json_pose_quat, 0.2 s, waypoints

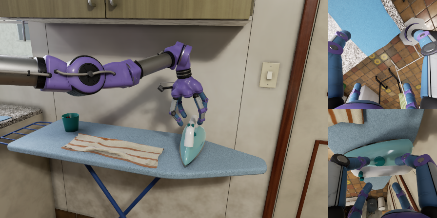R 637 -820 1033, 9 -22 -97, 58 -78 23, 90, tips 0 -55 179, 55 0 178, 0 54 179, -55 0 178. L 444 406 1199, 0 0 -100, 0 -100 0, 195, tips 0 110 179, 110 0 179, 0 -110 179, -110 0 179. Camera -268 -806 1345, 95 11 -30, 13 -99 3
{"right": {"position": [0.637, -0.820, 1.033], "rotation": [0.119, 0.944, 0.307, 0.011], "gripper": 0.090, "thumb": [0.000, -0.055, 0.179], "index": [0.055, 0.000, 0.178], "middle": [0.000, 0.054, 0.179], "ring": [-0.055, 0.000, 0.178]}, "left": {"position": [0.444, 0.406, 1.199], "rotation": [0.000, -1.000, 0.000, 0.000], "gripper": 0.195, "thumb": [0.000, 0.110, 0.179], "index": [0.110, 0.000, 0.179], "middle": [0.000, -0.110, 0.179], "ring": [-0.110, 0.000, 0.179]}}

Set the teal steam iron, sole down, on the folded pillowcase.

{"right": {"position": [0.641, -0.826, 1.010], "rotation": [0.122, 0.944, 0.306, 0.011], "gripper": 0.089, "middle": [0.000, 0.055, 0.179]}}
